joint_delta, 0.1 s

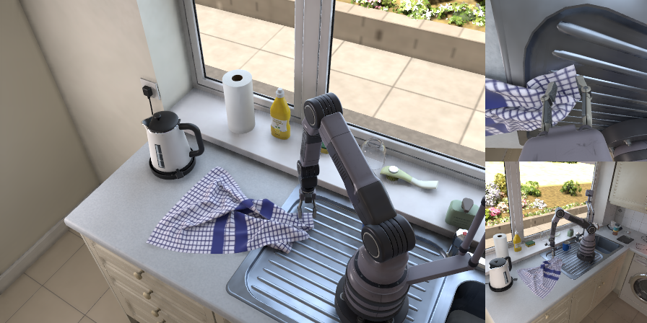R joints -11 59 114 13 14 12, 351 77 17, -14 3 -99, -25 -97 0, 35. Camera -561 414 1272, 69 -10 -71, -22 -97 -7

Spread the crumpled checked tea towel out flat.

R502521488515491486490
